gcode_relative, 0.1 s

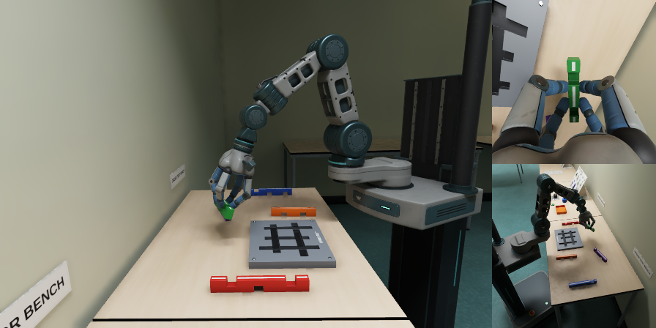R 618 -96 132, 35 -6 -93, 60 -75 27, 28, tips 0 -24 156, 23 0 157, 0 23 157, -23 0 157. Base. Camera 896 685 409, -40 -89 -20, -91 41 -3

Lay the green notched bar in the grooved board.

G91 G1 X-17.0 Y10.3 Z8.6 A-2.7 B-0.8 C6.8 S13.2
